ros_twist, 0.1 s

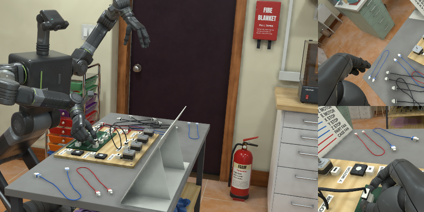R 572 -185 904, 67 22 -71, 37 -93 6, 8, tips 17 31 124, 16 62 125, 7 45 63, -10 43 56, -22 41 51. L 405 267 1261, 0 0 -100, -100 0 0, 96, tips 15 12 123, 21 -106 124, 4 -106 125, -13 -107 122, -28 -104 102. Base. Camera 1737 -1403 1498, -55 80 -25, 81 58 5

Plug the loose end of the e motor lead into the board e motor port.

right_twist: {linear: {x: -0.050, y: -0.002, z: 0.081}, angular: {x: 0.00, y: 0.00, z: 0.00}}
right_gripper: {position: 0.009}
right_thumb: {thumb_x: 0.003, thumb_y: -0.012, thumb_z: 0.002}
right_index: {index_x: -0.002, index_y: 0.018, index_z: 0.006}
right_middle: {middle_x: 0.000, middle_y: 0.000, middle_z: 0.000}
right_ring: {ring_x: 0.000, ring_y: 0.000, ring_z: 0.000}
right_little: {little_x: 0.000, little_y: 0.000, little_z: 0.000}
left_twist: {linear: {x: 0.004, y: -0.002, z: -0.001}, angular: {x: 0.00, y: 0.00, z: 0.00}}
left_gripper: {position: 0.096}
left_thumb: {thumb_x: 0.000, thumb_y: 0.000, thumb_z: 0.000}
left_index: {index_x: 0.000, index_y: 0.000, index_z: 0.000}
left_middle: {middle_x: 0.000, middle_y: 0.000, middle_z: 0.000}
left_ring: {ring_x: 0.000, ring_y: 0.000, ring_z: 0.000}
left_little: {little_x: 0.000, little_y: 0.000, little_z: 0.000}
cmd_vel: {linear: {x: 0.000, y: 0.000}, angular: {z: 0.00}}
